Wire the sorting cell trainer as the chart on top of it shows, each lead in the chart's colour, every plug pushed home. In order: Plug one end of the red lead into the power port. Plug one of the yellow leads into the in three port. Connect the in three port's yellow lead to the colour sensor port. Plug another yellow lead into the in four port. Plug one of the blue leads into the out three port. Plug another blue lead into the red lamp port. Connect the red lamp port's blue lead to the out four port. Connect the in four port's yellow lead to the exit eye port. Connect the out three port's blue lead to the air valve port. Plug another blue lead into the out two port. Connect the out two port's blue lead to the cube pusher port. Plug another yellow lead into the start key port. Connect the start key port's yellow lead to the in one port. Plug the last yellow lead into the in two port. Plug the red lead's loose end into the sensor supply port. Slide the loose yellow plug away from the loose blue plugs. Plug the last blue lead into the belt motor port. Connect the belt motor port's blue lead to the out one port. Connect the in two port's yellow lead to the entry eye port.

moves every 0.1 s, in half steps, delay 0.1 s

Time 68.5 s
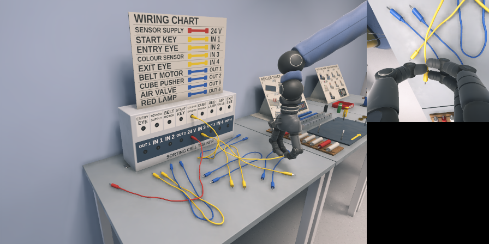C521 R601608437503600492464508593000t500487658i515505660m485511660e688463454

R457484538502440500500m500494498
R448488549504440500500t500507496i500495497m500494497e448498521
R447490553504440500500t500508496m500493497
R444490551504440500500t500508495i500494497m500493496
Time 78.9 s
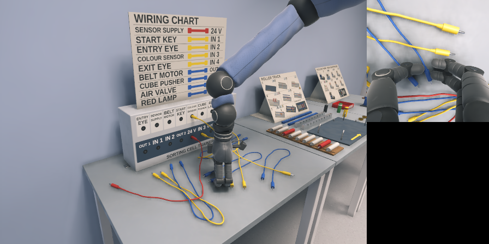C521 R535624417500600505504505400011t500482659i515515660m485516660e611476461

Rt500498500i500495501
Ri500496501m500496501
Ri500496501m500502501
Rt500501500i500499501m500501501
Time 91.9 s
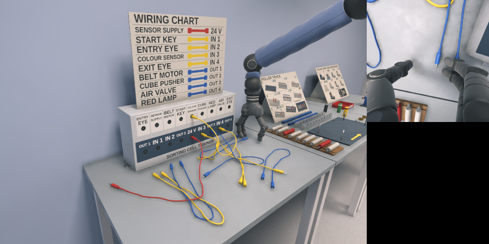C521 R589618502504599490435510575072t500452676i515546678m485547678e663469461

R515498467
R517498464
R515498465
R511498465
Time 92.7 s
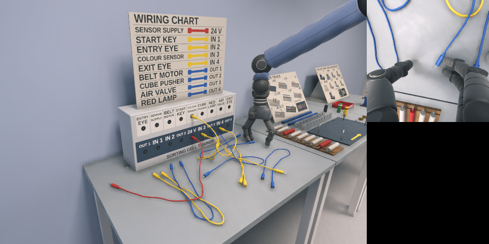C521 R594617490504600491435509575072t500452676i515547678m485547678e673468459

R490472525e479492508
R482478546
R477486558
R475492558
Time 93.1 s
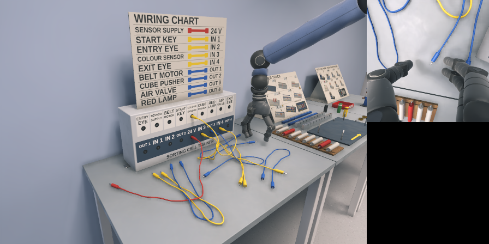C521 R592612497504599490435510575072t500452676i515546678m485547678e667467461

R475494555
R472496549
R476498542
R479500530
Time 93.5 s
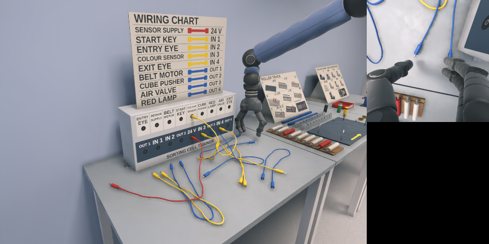C521 R586612508504599490435510575072t500452676i515546678m485547678e658469462

R486498519
R493498511
R498496504
hold
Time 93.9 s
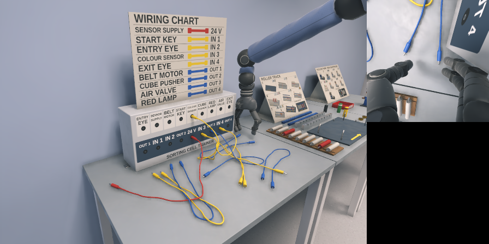C521 R584613513504599490435510575072t500452676i515546678m485547678e654470463

hold
hold
R500504498e482504502
R498512498
R496516498
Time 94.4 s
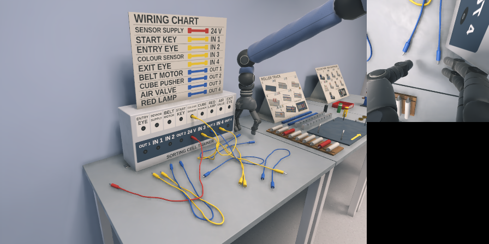C521 R583614513504599490435510575072t500452676i515546678m485547678e653469463

R498518496
R502512496
R505506491
R512498481
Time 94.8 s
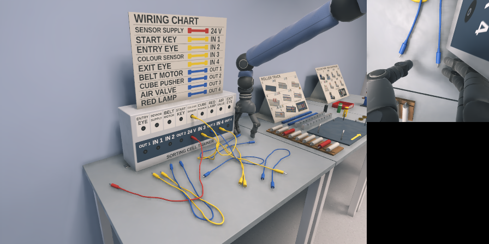C521 R583618513504599490435510575072t500452676i515546678m485547678e652471463

R518498472
R519498466
R519498466
R521498464
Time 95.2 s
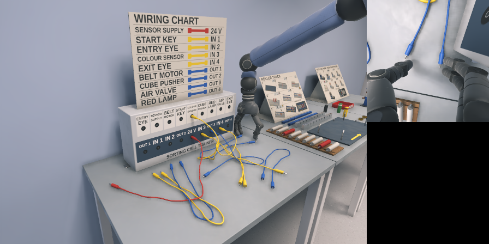C521 R586618507504600491435509575072t500452676i515546678m485547678e659470462

R519498464
R517498464
R515494468
R510484477m500499501
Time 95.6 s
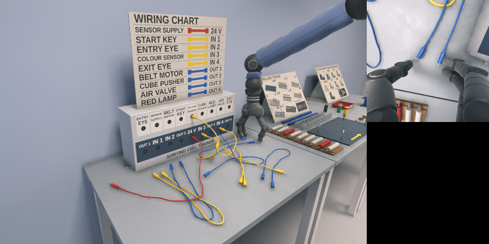C521 R590618501504600491435509575072t500452676i515547678m485547678e665470461

R503474488500502500500t500504494i500496494m500495494
R495472490504510504500t500509489i500488482m500488482e514488499
R489476487509518505500t500512483i500489483m500489483
R488480483515524507500t500511487i500490488m500490488
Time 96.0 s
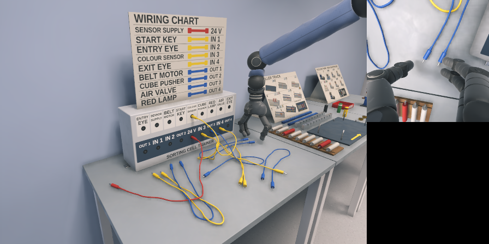C521 R590614498502600493439507579056t500459669i515537667m485537667e670467460

R484484481519530508500t500507492i500491496m500492496
R484488479519530506500t500504498i500497499m500497499
R484488481517530507500t500503500i500495500m500495500
R487494487512526505500t500503501i500499500m500499500
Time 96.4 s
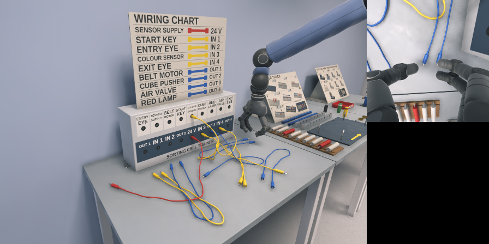C521 R587611495497600505456494590039t500468658i515529660m485529660e676466458

R493500491508524501500t500498503i500495499m500495499
R497502494504520502500t500502500i500499500m500499500
R500504496500518500500t500507497i500496498m500495498
R502502498500514500500t500513494i500493497m500493497
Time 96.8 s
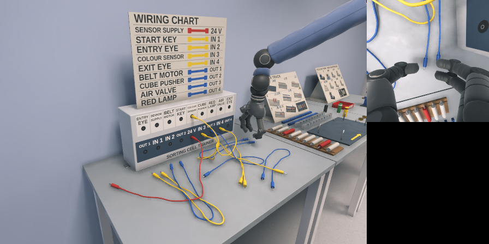C521 R586612494497599511472489595034t500469660i515526660m485526660e676467458

R500500498500510500500t500501499i500501500m500501500
hold
R500498496500502500500
Ri500502501m500502501
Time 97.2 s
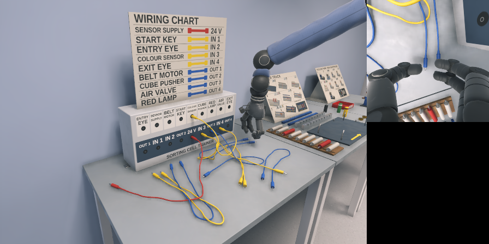C521 R586612494498599511478489597029t500474658i515525659m485525659e676468458

Rt500499501
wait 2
R496502496502500500500t500506500i500495500m500495500
R491512495
R487522493504498502500
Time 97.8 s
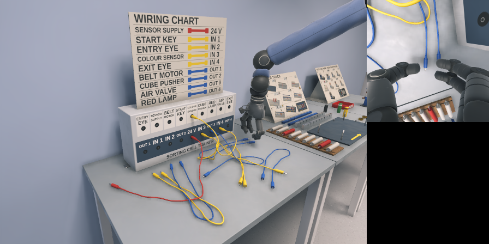C521 R585613494498599511478489597028t500475659i515525660m485525660e675469458

R485528493t500503500i500495500m500495500e482512504
R489528493504498502500i500495500m500495500e480514504
R491524495t500502500e482512504
R498522496t500499500i500500501m500500501
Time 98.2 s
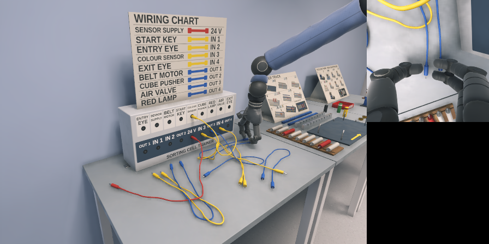C521 R582619493497599513477486596018t500479659i515519660m485519660e671471459

R500516498t500501499i500499500m500499500
R500510498t500502500
R500506496t500502499i500498499m500498499
Rt500503499i500496499m500496499
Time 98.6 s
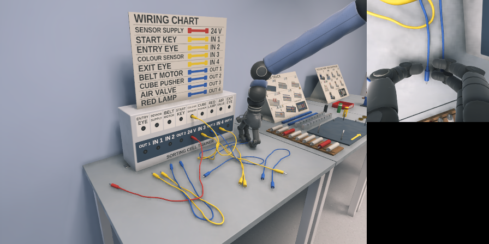C521 R582623493497599513477486596015t500480658i515518660m485518660e670472459

Rt500504498i500495498m500495498
Rt500503500i500497499m500497499
Rt500503499i500497499m500497499
Rt500503499i500497499m500497499
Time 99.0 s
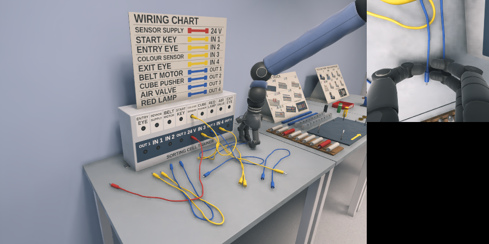C521 R582624493497599514477486596007t500484656i515514659m485514658e670472459

Rt500503499i500497499m500497499
Rt500503500i500497500m500497500
Rm500497500
Rt500503500i500498500m500497500
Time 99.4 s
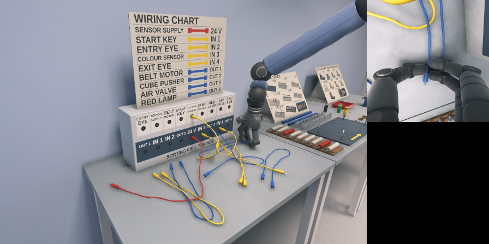C521 R582624493497599514477486596002t500487656i515511658m485511658e670472459

R500498498t500503499i500497499m500496499
hold
Rt500504498m500496499
hold
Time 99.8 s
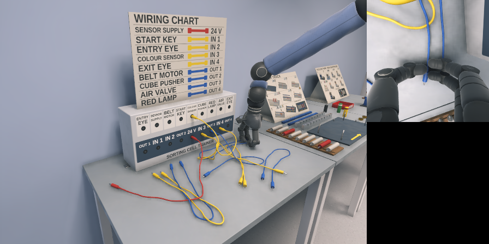C521 R582624493497599514477486596000t500487657i515509658m485511658e670472459

hold
R500494498t500507497i500495499m500493498
R502488498t500508496i500494498m500492497
R502474496500496500500t500509495
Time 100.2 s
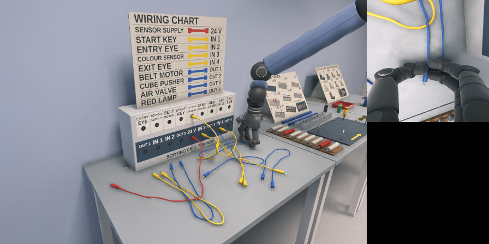C521 R582623493497599514477486596000t500488657i515508658m485511659e670472459

R503462492500492500500t500510495i500494497m500491496
R509450485498480500500m500490496
R512444479498468498500
R509438471498456496500i500495498
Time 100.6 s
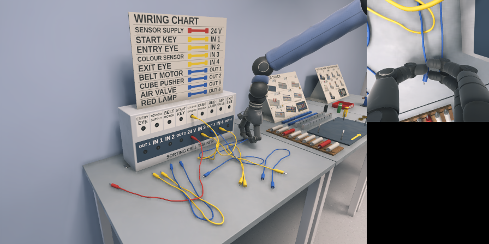C521 R583615491495599513467486593000t500489658i515506658m485511660e677468458

R499438464498446496500t500510494i500494497m500489495
R484442459496440496500e510478499
R468450459496440496500e490482505
R454454458497440494500i500494497e475488510
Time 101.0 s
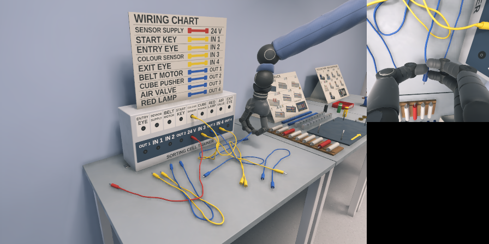C521 R582603484493599509433488574000t500489658i515506659m485510660e680463457

R446458459497440494500e461494514
R440460457497440494500e453492516
R440458455499440494500
R442460457500440496500
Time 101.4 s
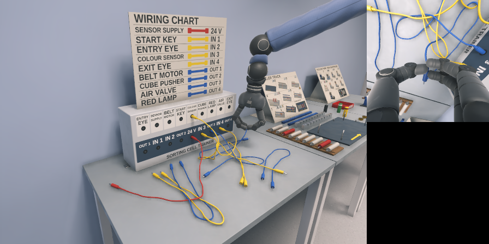C521 R571595476493600505408492538000t500489659i515505659m485510660e672461460

R442460457500438496500
R444460461499440494500
R443460467501440494500
R444460485502440496500e445482513
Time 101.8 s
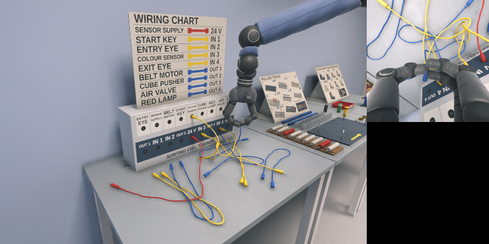C521 R559587467495600503400495495000t500489659i515505659m485510660e661459463

R450460505502440496500
R456462526502442496500
R463470535502446496500
R473482535502456498500
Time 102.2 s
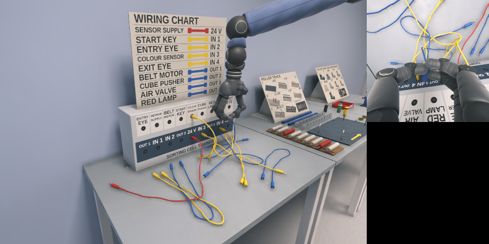C521 R548580470496600503412498453000t500489659i515505659m485510660e652455465

R480492526504466500500
R489500513504480500500
R496502502502490500500
R500502500502496500500t500509494m500490495
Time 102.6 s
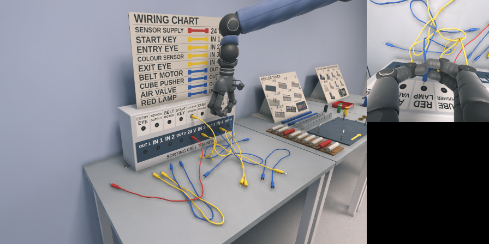C521 R545580475496600503424499435000t500489659i515505659m485510660e649455465

Rt500506497i500498499m500492497
Rt500505497i500499499m500493497
R500498498500500500500
hold
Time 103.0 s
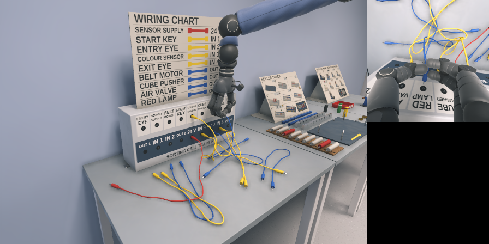C521 R545580475496600504425500434000t500488659i515505659m485510661e649455465

R500496496
hold
hold
hold
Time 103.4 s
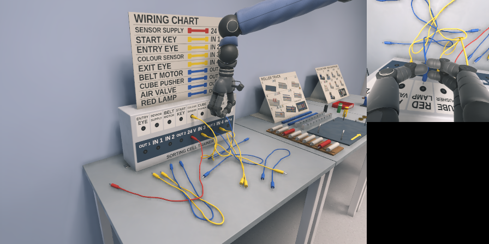C521 R545580475496600504425500434000t500488659i515506659m485510661e649455465

hold
R500496500500498500500
R496496504498496498500
R495496507498494498500
R493494507500494498500
R493494507500496498500
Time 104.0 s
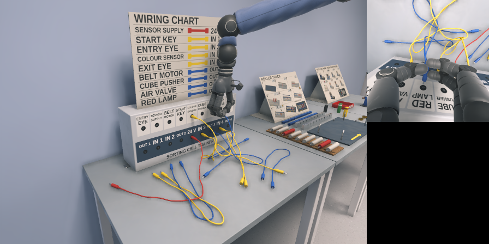C521 R544580477497600503427500432000t500488659i515506659m485510661e647455465

R493494507500496498500
R493498507500496498500
R494500505
R494502505
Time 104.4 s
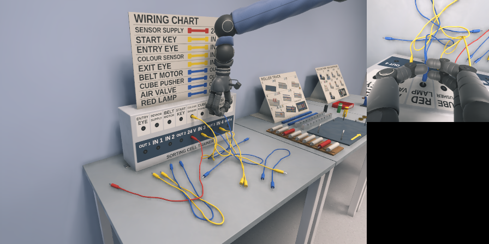C521 R542580478498600502429500430000t500488659i515506659m485510661e644455465

R496500504
R496496504
R497494506
R495492509t500507496i500497498m500492496
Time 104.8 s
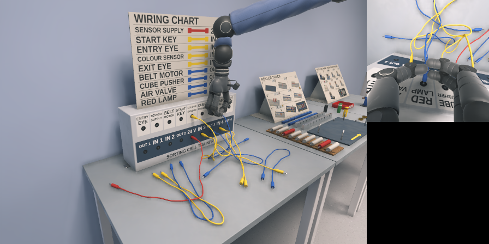C521 R542581480499600502429500430000t500488659i515506659m485510661e643455465

R495494509t500508495i500496498m500491496
R495496507t500509494i500495497m500490495
Rt500510494i500494497
R500496498t500511493i500494496m500488494
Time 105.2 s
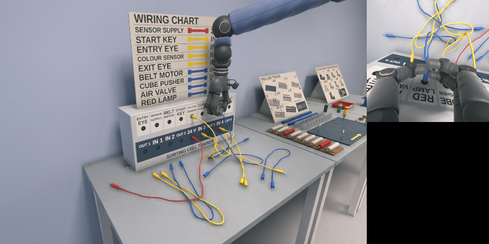C521 R541581481499600502429500430000t500489659i515505659m485510661e643455465

R502496496
hold
hold
hold
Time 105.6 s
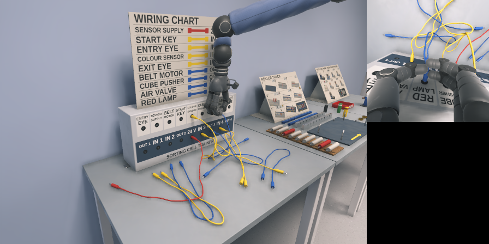C521 R541581481498600502429500430000t500489659i515505659m485510661e643455465

hold
R498494498t500513492i500493496m500487493
R496492498t500517488i500489493m500483490
R494492501t500518488m500482490
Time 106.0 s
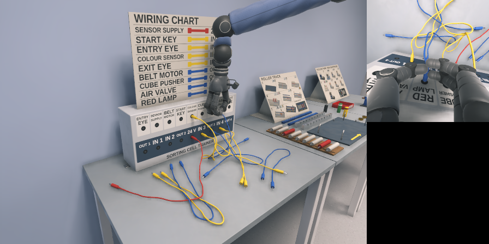C521 R541580481498600502429500430000t500489659i515505659m485510661e643455465

R492494505t500518487i500488492
R491494509
R489494511500500502500t500518487m500481489
R487494513
